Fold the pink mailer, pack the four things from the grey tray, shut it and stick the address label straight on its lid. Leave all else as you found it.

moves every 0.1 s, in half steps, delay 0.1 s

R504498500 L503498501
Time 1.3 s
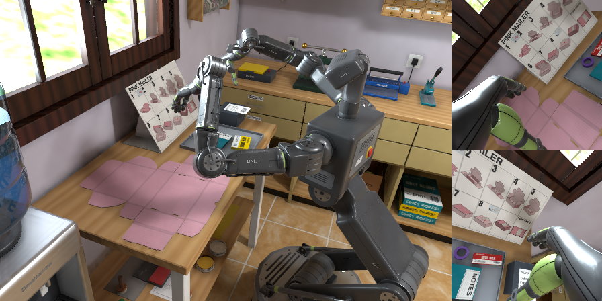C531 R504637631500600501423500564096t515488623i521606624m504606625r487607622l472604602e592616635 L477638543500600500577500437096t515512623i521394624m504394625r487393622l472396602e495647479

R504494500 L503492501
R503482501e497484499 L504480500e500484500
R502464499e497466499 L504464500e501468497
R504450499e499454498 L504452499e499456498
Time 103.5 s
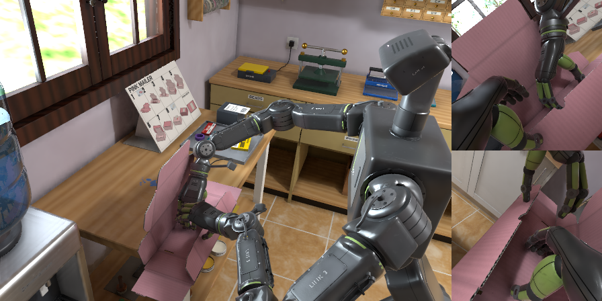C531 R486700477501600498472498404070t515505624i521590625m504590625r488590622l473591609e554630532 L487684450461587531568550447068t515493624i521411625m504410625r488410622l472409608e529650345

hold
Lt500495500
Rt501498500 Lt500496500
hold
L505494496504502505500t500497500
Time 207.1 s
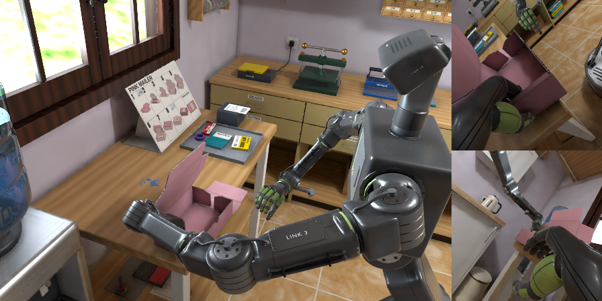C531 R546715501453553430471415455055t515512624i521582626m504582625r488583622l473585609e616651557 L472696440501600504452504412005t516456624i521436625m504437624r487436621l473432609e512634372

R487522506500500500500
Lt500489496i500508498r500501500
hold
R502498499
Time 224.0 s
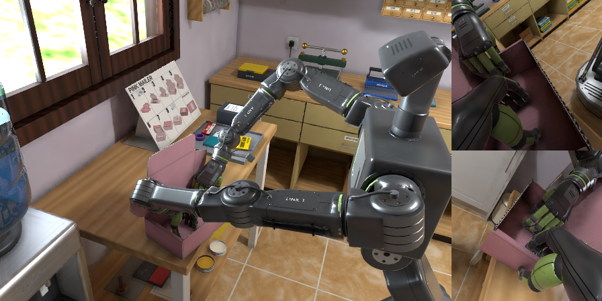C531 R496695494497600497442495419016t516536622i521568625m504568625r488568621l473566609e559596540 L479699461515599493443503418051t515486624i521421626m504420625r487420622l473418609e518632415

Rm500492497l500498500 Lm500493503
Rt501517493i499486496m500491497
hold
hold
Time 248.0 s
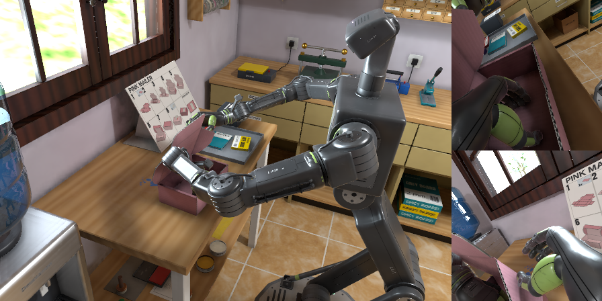C531 R479662552461534414409475532032t514527623i521574625m504574625r487575622l473576609e587637612 L486699513517598499477503403053t515490625i521421626m504422625r487420622l473418609e509639430

Rt503484502 Lt501484499i500507499m500501500
Rt503484502 Lt501482498i500506499m499502500
Rt504484502 Lt501486499i500503500m499501500
Rt503485501 Lt500494499i500498500m499499500
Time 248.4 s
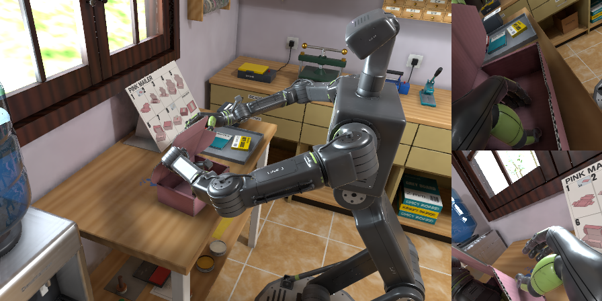C531 R478662550459534415409475534038t515522624i521574625m504574625r487575622l473576609e588639611 L485699513517598498477503403041t516481624i521427625m505424624r488421621l473418609e509639430

Lt500503500i500496500
Rt502491500 Lt499505501m500496502
Rt501492500 Lt499506501i500497501
Rt501494500 Lt500507501m500495502
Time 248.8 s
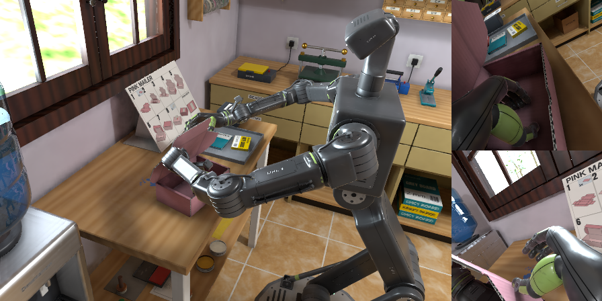C531 R478662550459534415409475534044t516515625i521574625m504574625r487575622l473576609e588639611 L485700513517598499477503403036t516476623i521425625m504426624r488423621l473418609e509639430

R498500499498504499500t500495500 Li500498500
R493496510498510501500t500496500
R488492524500516500500t500498500 Lt499506501
R492492536500520500500t499505500 Lt499506501
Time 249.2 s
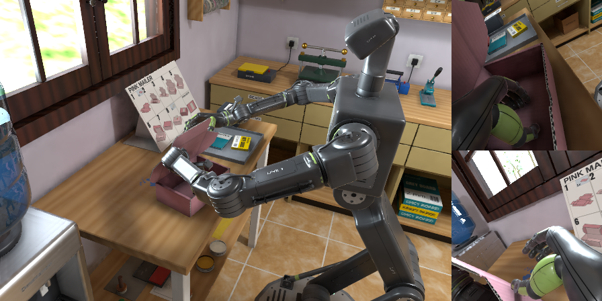C531 R477662551457533416410476537048t516511625i521574625m504574625r487575622l473576609e588641610 L485700513517598499477503403040t516478624i521422625m504426624r488423621l473418609e509639430

R502492535500522500500t499507500 L503514495
R514492527500524500500t499507500 L503518495
R519492524500526500500 L503520495
R519496522500526500500 L503524495
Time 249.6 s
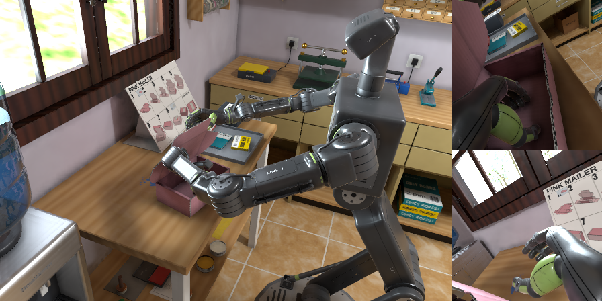C531 R477660558444534424417476550042t515517625i521574625m504574625r487575622l473576609e595650608 L485700513517598499477503403041t516480624i521422625m504425624r488422621l473418609e509639431

R516496520500526500500
R514496519500526500500
R513496515501522502500
R509498510501516502500
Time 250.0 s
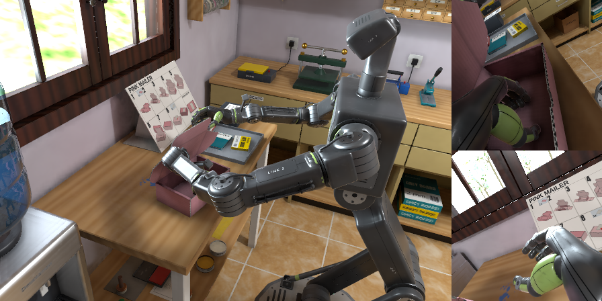C531 R481660564431534436428476565040t515519625i521574625m504574625r487575622l473576609e603662600 L485700514517599499477503403042t516480624i521422625m504425624r488422621l473418609e509639431

R504498505500510500500
hold
R499498498
hold
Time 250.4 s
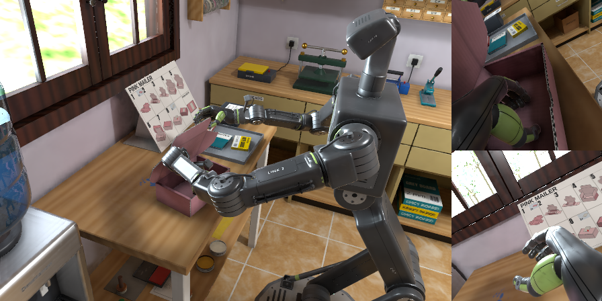C531 R482659566425534443434476571040t515519625i521574625m504574625r487575622l473576609e605667596 L485700514517599499477503403042t516480624i521422625m504425624r488422621l473418609e509639431

hold
hold
R498500499
hold
R498500499
R498500501
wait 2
R521500488
R541502477500502500500
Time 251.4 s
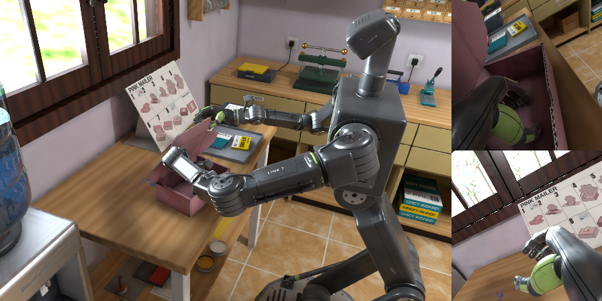C531 R482660566426534442434476571040t515519625i521574625m504574625r487575622l473576609e605667595 L485700514517599499477503403042t516480624i521422625m504425624r488422621l473418609e509639431

R540506474
R528508475
R519510478e515516487
R513510480
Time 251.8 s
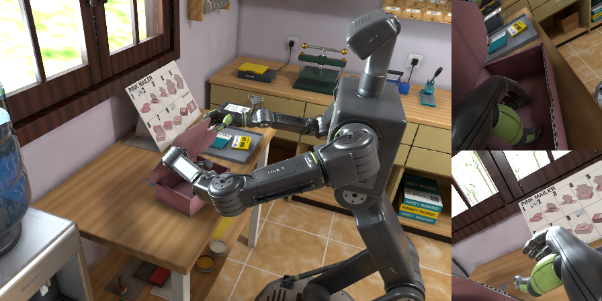C531 R490661561425534443435476572040t515519625i521574625m504574625r487575622l473576609e612671592 L485700514517599499477503403042t517480624i521422625m504425624r488422621l473418609e509639431

R508508479
R508504479
R506506477t500499499
R504508478
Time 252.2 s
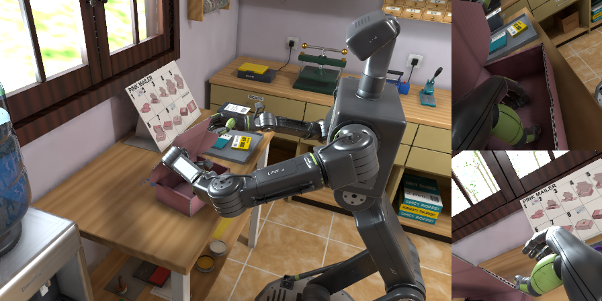C531 R492662557425534443435475572039t515520625i521574625m504574625r487575622l473576609e614674589 L485700514517599499477503403042t517480624i521422625m504425624r488422621l473418609e509639431

R503508474
R502508472t500495500
R500508471t500493501
R500508471t500491502e498512480
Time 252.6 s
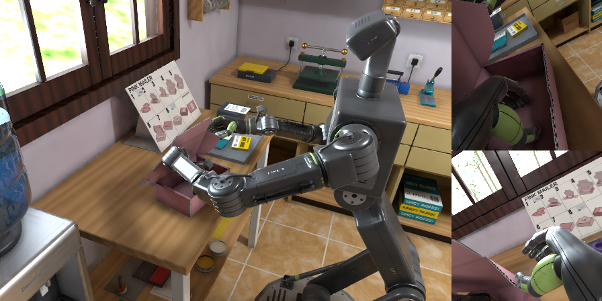C531 R493664553425534443435475572034t515525623i521574625m504574625r487575622l473576609e614676585 L485700514517599499477503403042t517481624i521422625m504426624r488423621l473418609e509639431

R498506478t500489502
Rt500485503
Rt500482503
Rt501480503
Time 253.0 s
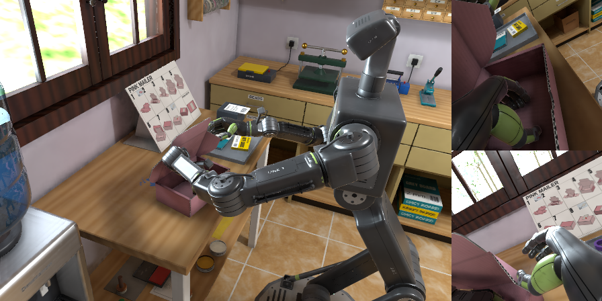C531 R494664551425534443435475572030t515529622i521574625m504574625r487575622l473576609e614677584 L485700514517599499477503403044t517482624i521422625m504426624r488423621l473418609e509639431

R495504489t501478502
R492500502t501477502
R491496519t501476501
R489490532t501478500 L504518491
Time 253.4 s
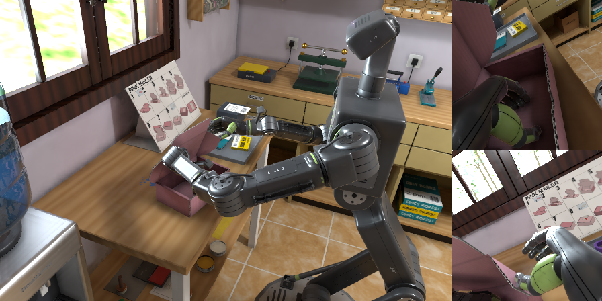C531 R493664553425534443435475572038t515522625i521574625m504574625r487575622l473576609e614676585 L485700514517599499477503403043t517482624i521422625m504425624r488422621l473418609e509639431

R486486537 L504514493
R482484530500502500500 L502508493498502499500
R483486520t500498500 L499504496497506497500
R481488514t500503501 L496504499499512496500t499504500
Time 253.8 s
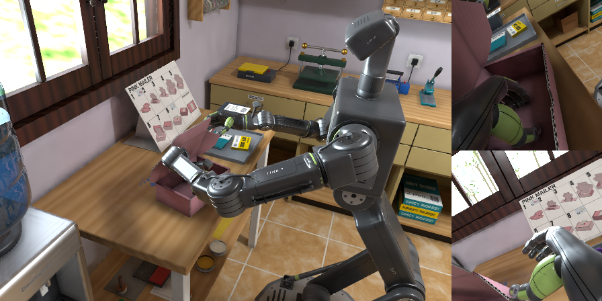C531 R489661559425534443435476572055t516504624i521574625m504574625r487575622l473576609e612672590 L485699513517599498476502403045t516482624i521422625m504424624r487421622l473418609e509639431

R481490514t499507501e482486516 L492504502499516496500
R479492514t499511500 L489504505497518497500
R481494514t499511499 L488504508497518497500
R484496511t500508499 L489504505497516497500i500499500m499497500
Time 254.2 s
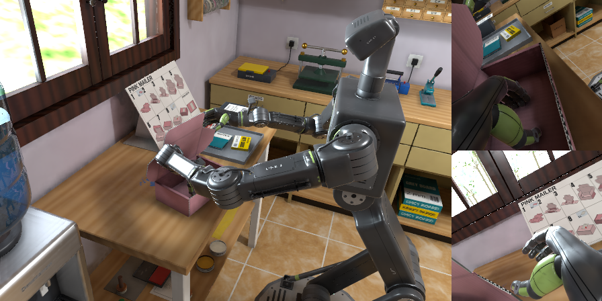C531 R485660563425534443435476572046t515513625i521574625m504574625r487575622l473576609e608670593 L483699514519598495465503406048t515485624i521422625m504423625r488422621l473418609e508639438

R490496507 L492504502497514497500t500501500m499496501r500498500
R496498501t500502500 L496510501
L502514499m500497501r499497501
L503518497498502501500
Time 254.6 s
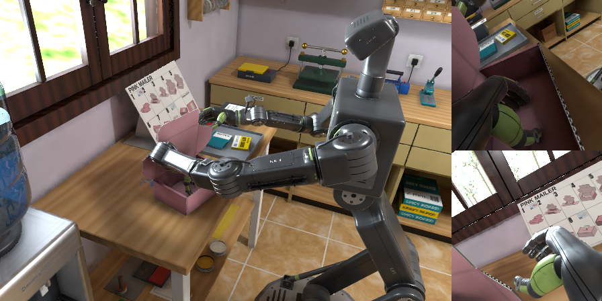C531 R483660564425534443435476572040t515519624i521574625m504574625r487575622l473576609e606669594 L481699516521598494458503409049t516486624i521421625m504422624r488422621l473418609e509637447

L503522495m500496502r499496501
Lm499495502
Lt498500500r499495501
Lm499494502
Lr499494501
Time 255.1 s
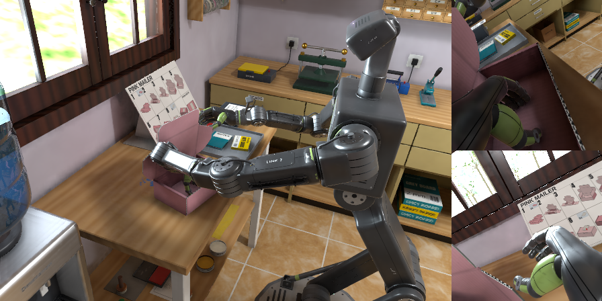C531 R483660564425534444435476572040t515519624i521574625m504574625r487575622l473576609e606669594 L481699516520598494457504410049t516486624i521421625m504422624r488422621l473418609e509637448

L503524497t497500501
R500500506500504500500 L503524497494500495500m499494503r498494501
R501500510500506500500 L503524497493500492500m499493503r498494501
R500500508 L501524498493500490500
R501500502500502500500 L501524498491500490500t496500500
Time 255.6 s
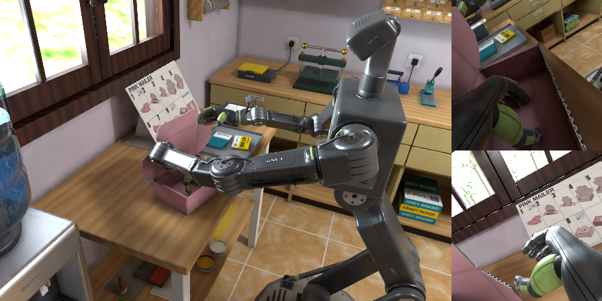C531 R484659565423534445437476574040t515519624i521574625m504574625r487575622l473576609e606670593 L481699516522597493457504410049t516485625i521421625m504422625r488421621l473418609e509637451

R504502491 L503524497t496501500m499492503r498494502
R508504479
R509502472 Lt497501499m499491502r498493502
R509500472
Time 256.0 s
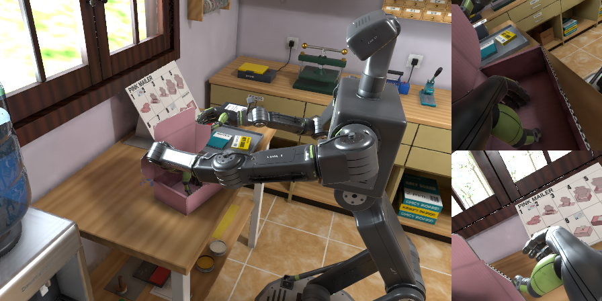C531 R485660563423534446437476574039t515520624i521574625m504574625r487575622l473576609e607671591 L481699516526596492457504410049t515486625i521421625m504423625r488421621l473418609e510636456

R505500474 Lm499490502
R503500474 Lr498492502
R501500475t501497500 Lr497492502
R501502475 Lt500501500m498490502
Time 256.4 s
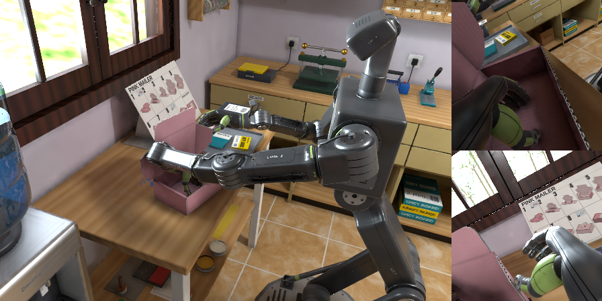C531 R487660558423534446438475574038t514521624i521574625m504574625r487575622l473576609e608674588 L481699516526596492457504410050t513486624i521421625m504422625r488421621l473418609e510636456

R499502475t502496501
R496502478t503495501 Lm498489502
R496502487t503494501 Lt501500500r497491502
Rt502494501
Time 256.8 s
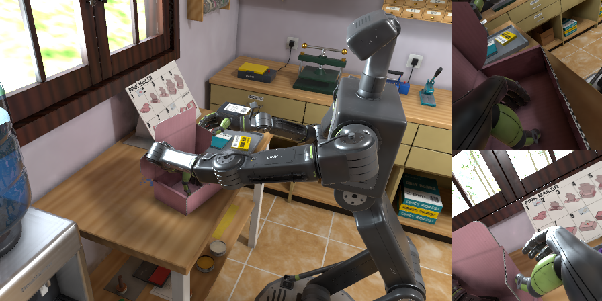C531 R487660553423534446438475574037t514522624i521574625m504574625r487575622l473576609e607677584 L481699516526596492457505410050t513486624i521421625m504421625r488421621l473418609e510636455

Rt502494501 Lm499490502
Rt502494501 Lt501500500
Lr496491503
hold
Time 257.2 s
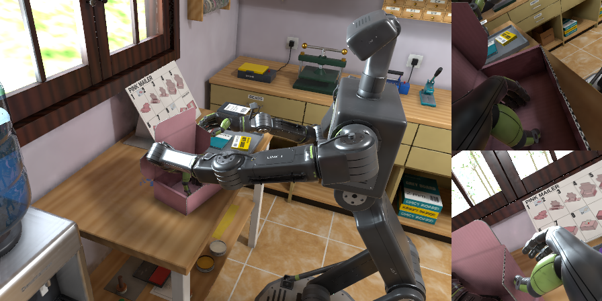C531 R487660553423534446437475574040t516519625i521574625m504574625r487575622l473576609e607677584 L481699516526596493457505410051t514486624i521421625m504420625r488421621l473418609e510636455

Rt501496500
R496500499 Lm500493501
R488500493495496497500t500497500e487490512 Lm500495501r496490502
R480500487491492492500 Lm500496501
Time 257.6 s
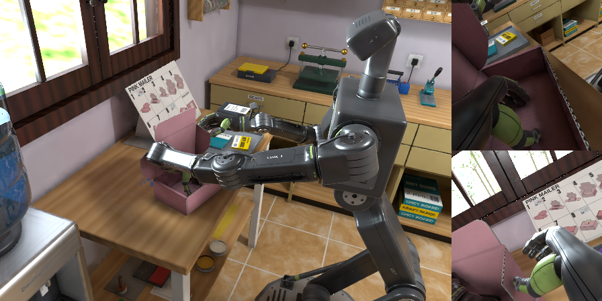C531 R487660553423534446437475574042t516518625i521574625m504574625r487575622l473576609e607677584 L481699516526596493457505410053t515486624i521421625m503417626r488421622l473418609e510636455

R474498489491490490500 Lm500498501
R472498489489488491500t501500500 Lm500499501r496489501
R472498489489486491500t502502500 Lm500500501r495489501
R476496488491486490500t502503500
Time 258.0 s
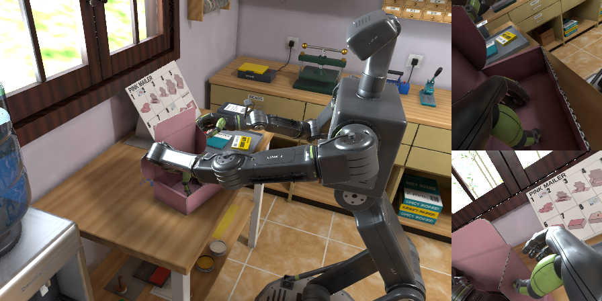C531 R482660550429534438431484570044t514515625i521574625m504574625r487575622l473576609e600672589 L481699516526596493457505410053t515486624i521421625m504416626r488421622l473418609e510636455

R483496492496492493500t502504500 Lm500501500
R493500498499498496500t502504500 Lm500502500r496489501
Rt502504500
Rt502504500 Lm499503500r496489502
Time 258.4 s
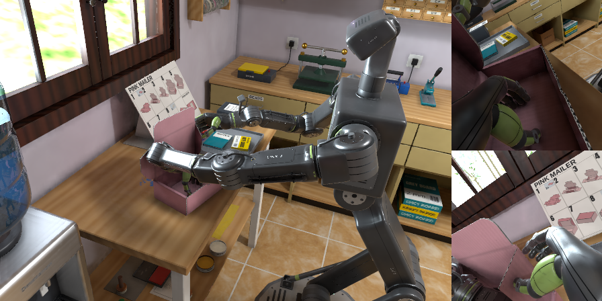C531 R479660548435535432426491566043t515517625i521574625m504574625r487575622l473576609e596668592 L481699516526596493457505410052t515486624i521421625m504417626r487420621l473418609e510636456

Rt501507499i500495500m500495500r500495500l500495500
R488504495497498497500t500513500i500488500m500488500r500488500l500489500 Lm499504501
R478508488491494492500t500504500i500499500m500499500r500494500l500495500 Lm499505500
R473508485491490490500t500508498i500497499m500499499r500495500l500495500
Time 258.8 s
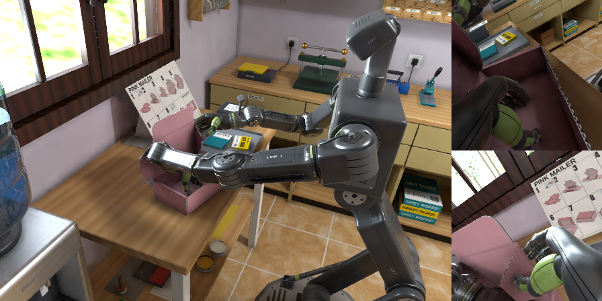C531 R479660547436535431425492566032t516522625i521569626m504569625r487569622l473571609e595668593 L481699516526596493457505410052t515486624i521421625m504417626r487421621l473418609e510636456

R473506487493490492500t500508498i500498499r500498500 Lm500506500r497488502
R476502490498494494500
R483502490499496498500m500499500 Lm500506500
R490502493i500499500m500498500r500499500l500499500 Lr497487502
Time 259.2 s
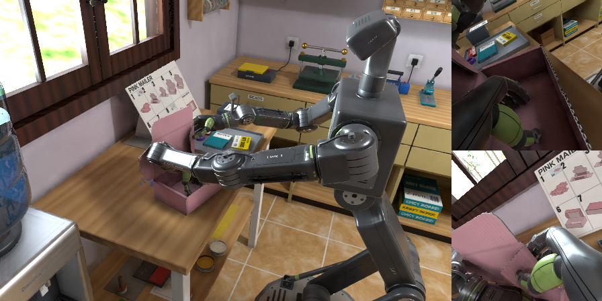C531 R474661545443535426421500561022t516530623i521566625m504568625r487564622l473566609e589664594 L481699516526596493457505410052t515486624i521421625m504419626r487421621l473418609e510636456

Rt500503500i500499500r500498500l500498500 Lm499506500
Ri500499500m500498500 Lm499507500
Rt500503500i500498500r500498500l500498500
Rt500503499m500498500r500498500 Lr497486502
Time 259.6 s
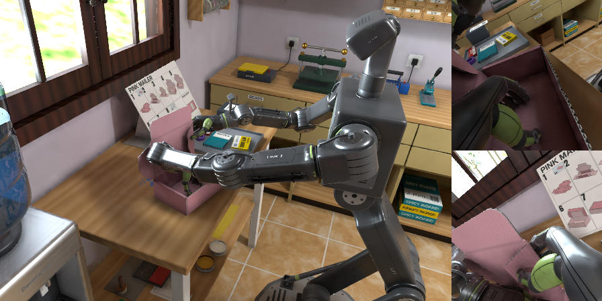C531 R473661544443534425420500560018t515532623i521564625m504566625r487563622l473564609e588664594 L481699516526596493457505410052t515486624i521421625m504419626r487421621l473418609e510636456

Rt500503499i500498500l500498500 Lm499507499
Rt500504499i500498500m500498500r500498500 Lm499508499
Rt500501500i500499500m500499500
Rl500499500 Lr497486502
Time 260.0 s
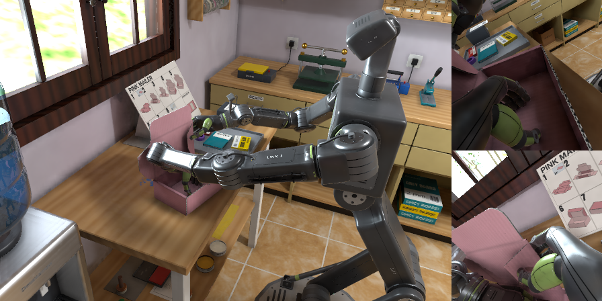C531 R473661544443534425420500560015t515533623i521563625m504564625r487561622l473562609e588664594 L481699516526596493457505410049t515486624i521421625m503424625r488420621l473418609e510636456

Rt500502500i500499500 Lm501500500
Rt500501500 Lm501499500
Lm501498500
Rt501503499i500498499m500499500r500499500l500499500 Lt500500501m500497501r496487502
Rt501510497i500495498m500497499 Lm500496501r496488502
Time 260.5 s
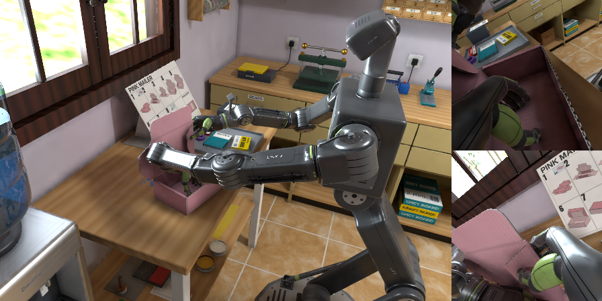C531 R473661544443534425420500560015t515533623i521562625m504563625r487560622l473561609e588664594 L480699516526596493457505410048t515485624i521421625m504425625r488419621l473418609e510636455

Rt502514496i500493498m500496499
Rt501514495r500499499 Lt500501500m500496500
Rt501509497i500494499m500498500r500498499 Lt500502500r495489502
Rt500505499r500498500l499499500 Lm500497500
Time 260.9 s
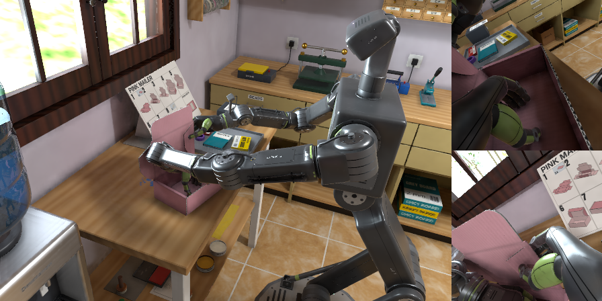C531 R473661543443534425420500560004t516540622i521559624m504560624r487559622l473561609e588664594 L480699516526596493457505410049t515485625i521421625m504421625r488419622l473418609e510636455

Rt500507498i499494498m500498500
Rt501511496i499493497m500498499l500499500 Lm500501500r495490502
Rt501515494i499491497m500497499 Lt500502500m500501500
Rr501496498
Rt501516494i500490497m500496499r501495498l500498500
hold
Rm500496499r500497499l500498500
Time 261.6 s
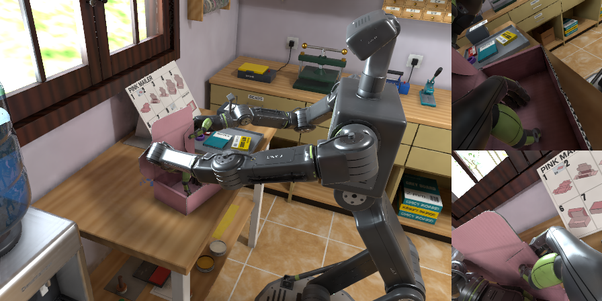C531 R473661543443534425420500560003t515540622i521558624m504558624r488557622l473558609e588664594 L480699516526596493457505410050t515486625i521421625m504420625r488419622l473418609e510636455

Rt502520491i499488495m500495498r500497499 Lr495490502
R501500502t502517493i500489496m500496498
Rt502520492i500488496m501495498r501496498
Rt502523490i500486495m501494498 Lt501502499
Rt503526487i499485493m501493497r500495498
R499500502r500496498l500499500 Lr495491502
Rt503527487i498483493m500492496l500498500 L507522494t500495500i500504500m500505500r498502501l499505500
